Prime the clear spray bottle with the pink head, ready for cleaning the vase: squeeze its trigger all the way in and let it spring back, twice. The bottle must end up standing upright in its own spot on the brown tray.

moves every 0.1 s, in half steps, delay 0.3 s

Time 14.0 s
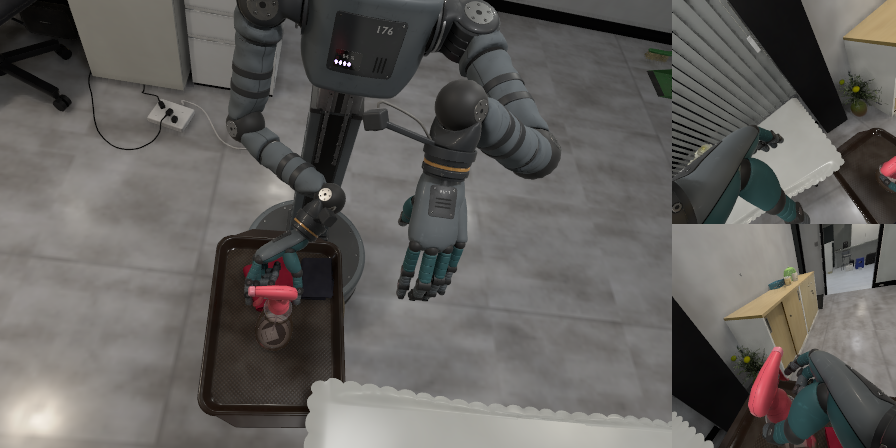C557 R507714340506562421400500493049t515504624i515591625m506544574r490540565l479539559e485690428 L551643331500600500504500600096t515512623i521394624m504394625r487393622l472396602e604631376

Rt500505500i500495500
Rt500501500i500499500
Rt500509500i500490500m500500499r500500498l500500499
Rt501518498i501481498m500500497r500500497l500500497
Rt502524497i502475497l501500497
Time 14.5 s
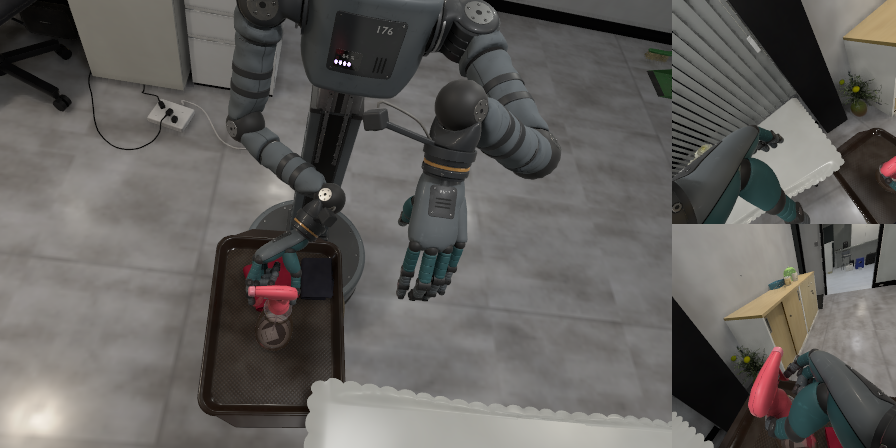C557 R507714340506562421400500493040t515510624i515586625m506544574r490540566l479539560e485690428 L551643331500600500504500600096t515512623i521394624m504394625r487393622l472396602e604631376

Rm500500497r500500497
Rt501525495i502476496m500500497r500500497l501501497
Rt501524495i502477495m500500497
Rt501524495i502477495m500500497r500500497
Ri503477495m500500497r500501497l500500498
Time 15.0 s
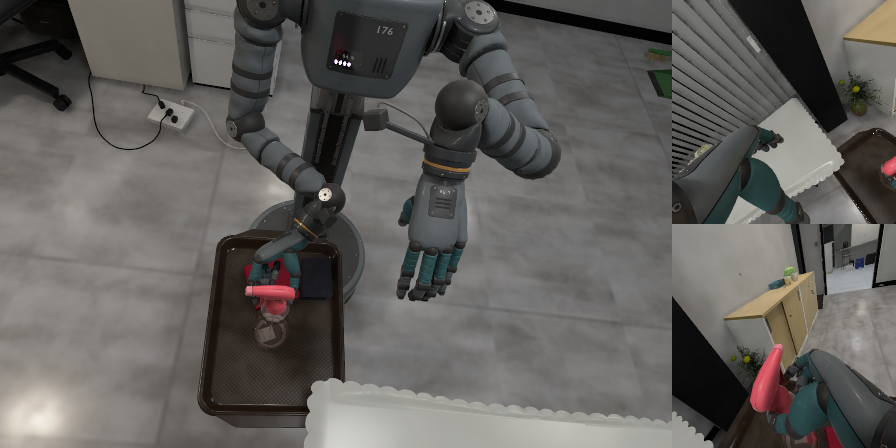C557 R507714340506562422400500493028t515517624i515577625m506544571r490540563l479539557e485690428 L551643331500600500504500600096t515512623i521394624m504394625r487393622l472396602e604631376

Rm500500497l500500498
hold
Rm500500497r500501498l500501498
hold
Rt501516497i502485497m500500499
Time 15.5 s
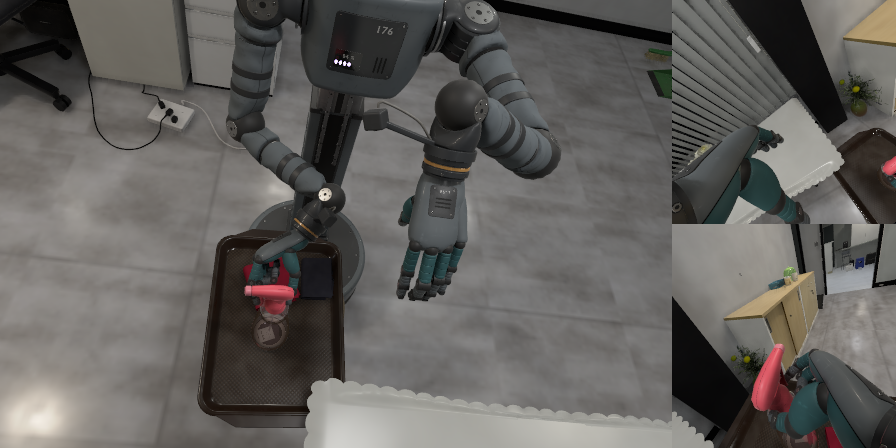C557 R507714340506562421400500493027t515519624i515576625m506544566r490541559l479540553e485690428 L551643331500600500504500600096t515512623i521394624m504394625r487393622l472396602e604631376

Rt500504500i500496500m500500501r500500501l500499501
Rt500499500i500501500m500500502r500499501l500499501
Rt500499500i500501500
Rt500501500
Rt500503500i500496500
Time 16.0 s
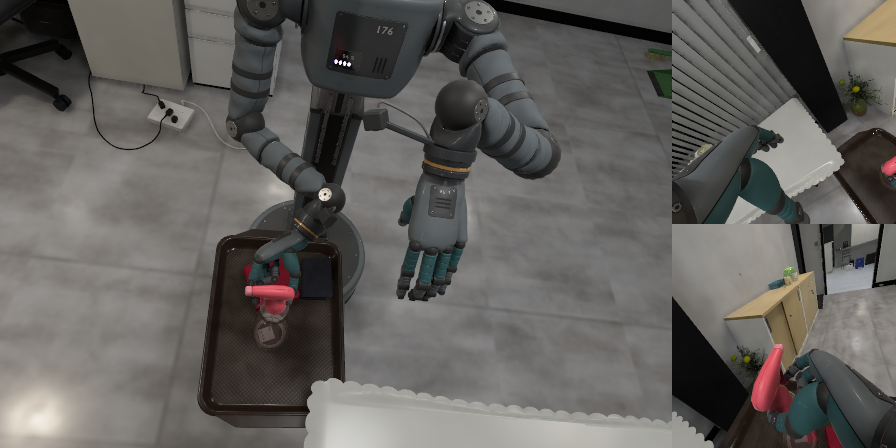C557 R507714340506561421400500493031t515516625i515580626m506544564r490541558l478540552e485690428 L551643331500600500504500600096t515512623i521394624m504394625r487393622l472396602e604631376

Rt501498500i500499500m500500502r500500502l501500502
Rt501492500i500505500m500500505l501499504
Rt501486499i500511500m500500506r500501505l500499503
Rt500489499i500512499m500500506r500500504l500500502
Rt500495500i500506500r500500504l500500502
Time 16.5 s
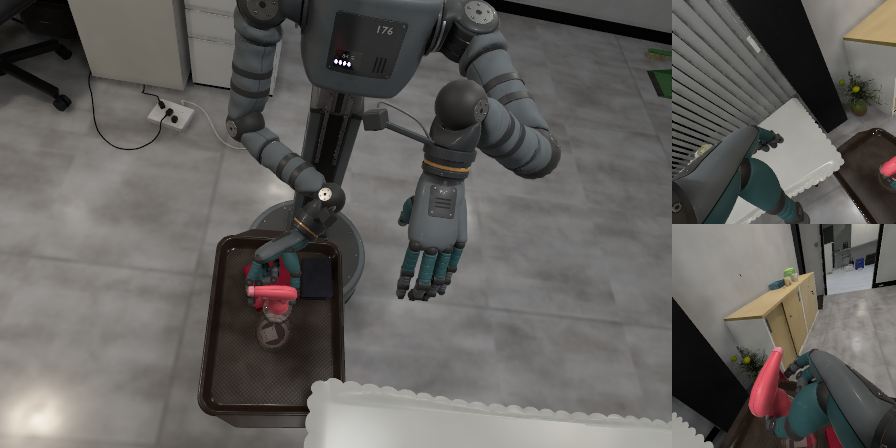C557 R506714340506561421400500493040t515510625i515586625m506544566r490540559l478540553e485690428 L550643331500600500504500600096t515512623i521394624m504394625r487393622l472396602e604631376

Ri500499500l501499502
R499494506t500497500i500501500m500500501r500500502l501499502e494498495
R497484520i500502500m500500501r500500502l500500502
R493472535t500497500
R487458551
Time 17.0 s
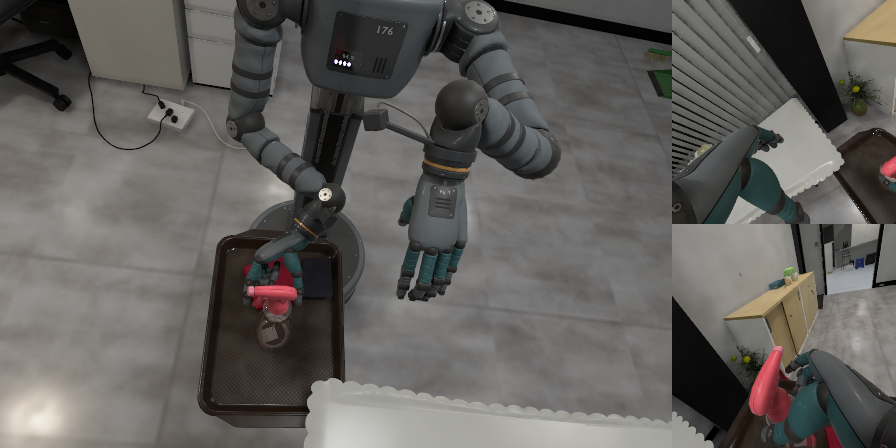C557 R507714340506562421400500493056t515499624i515595625m506544573r490540564l479539558e485690428 L551643331500600500504500600096t515512623i521394624m504394625r487393622l472396602e604631376

R478446559
R470444558e479502539
R464446550e487502544
R461452535e496502542
R465462523e495500528
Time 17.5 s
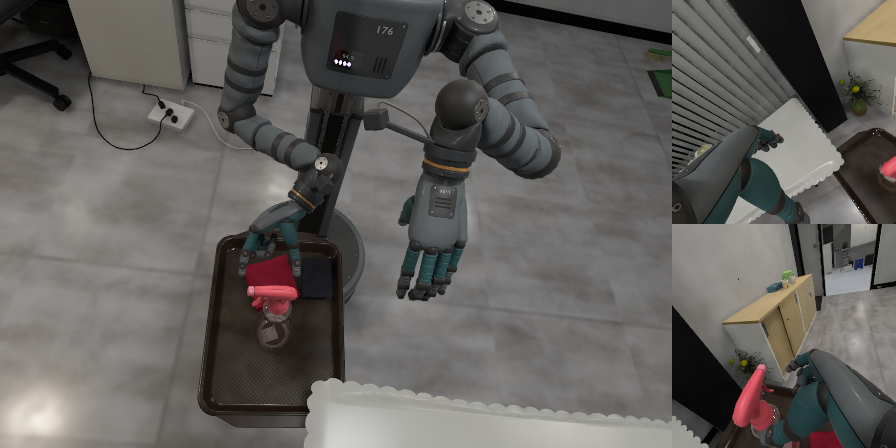C557 R503703352506562422400501492061t515495624i515598625m506544574r490541566l478539559e479691435 L551643331500600500505500600096t515512623i521394624m504394625r487393622l472396602e604631376

R481480511
hold
hold
hold
hold
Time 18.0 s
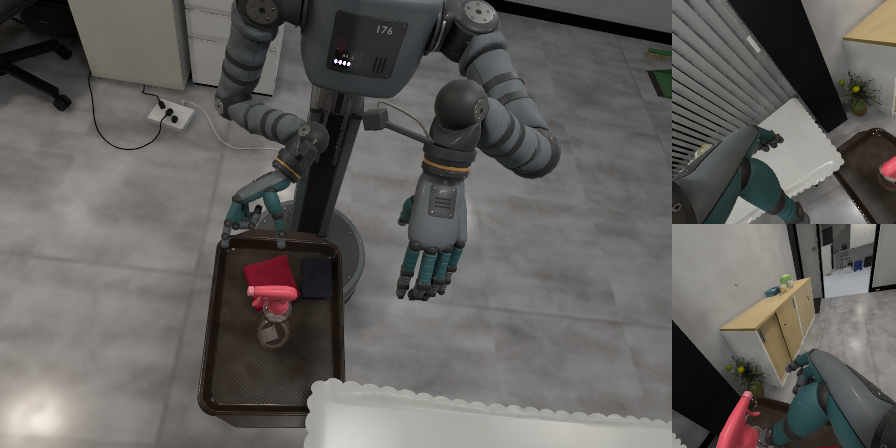C557 R495694359506562422400501492061t515495624i515598625m506544574r490541566l478539559e477691444 L550643331500600500504500600096t515512623i521394624m504394625r487393622l472396602e604631376

hold
hold
hold
hold
hold
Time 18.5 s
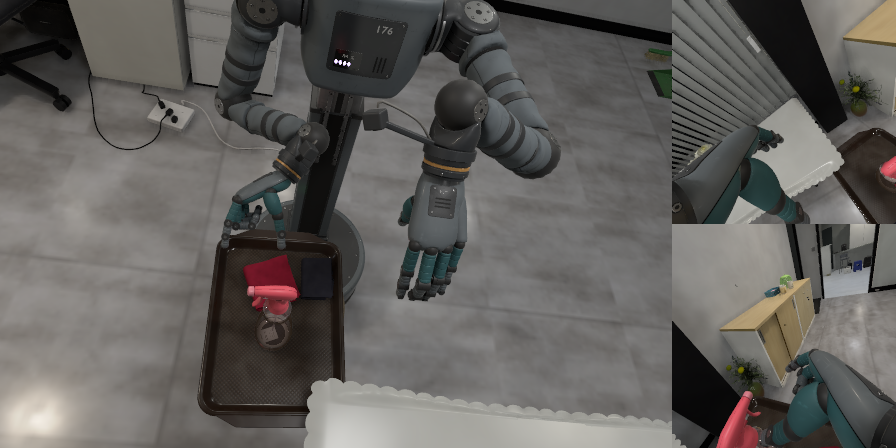C557 R495694359506562421400500493061t515495624i515598625m506544574r490541566l478539559e477691444 L550643331500600500504500600096t515512623i521394624m504394625r487393622l472396602e604631376

hold
hold
hold
hold
hold
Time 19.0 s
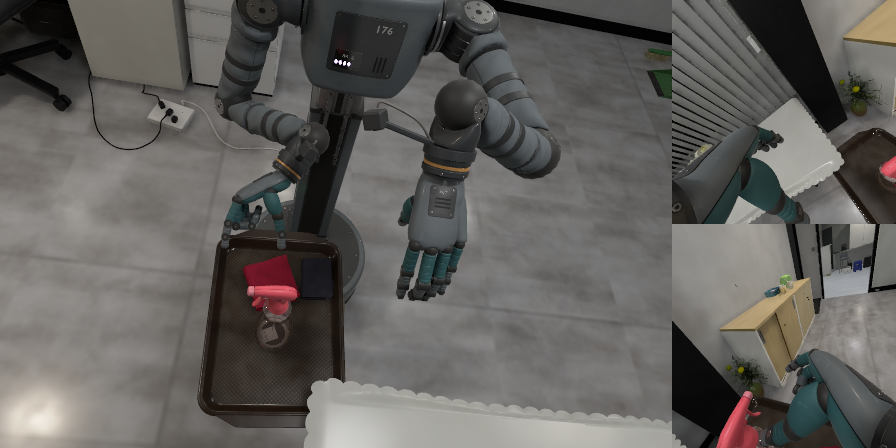C557 R495694359506562421400500493061t515495624i515598625m506544574r490541566l478539559e477691444 L550643331500600500504500600096t515512623i521394624m504394625r487393622l472396602e604631376

done
